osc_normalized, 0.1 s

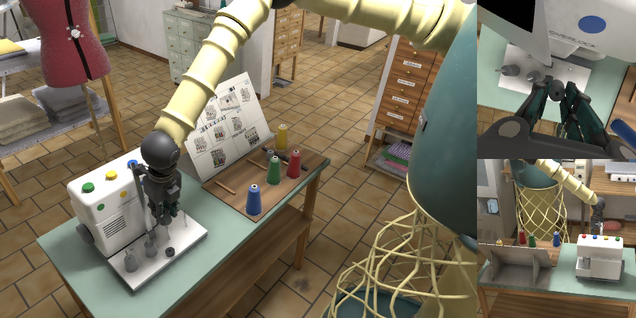R 779 190 151, 16 -7 -98, -43 -90 0, 26. Camera 402 704 794, 24 -76 -61, -95 -30 0

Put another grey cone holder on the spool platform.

[0.001, -0.001, -0.014, -0.002, 0.004, 0.000, 0.65]
